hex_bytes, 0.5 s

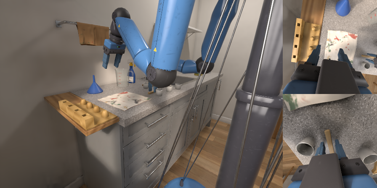R 86 266 927, 0 100 0, -73 0 68, 35. L -156 67 694, -32 91 28, 67 0 75, 60. Base. Camera 1199, 0 31 95, 100 -1 0

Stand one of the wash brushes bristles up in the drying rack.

808803846800800800A0C8008008008008008005CA800800800
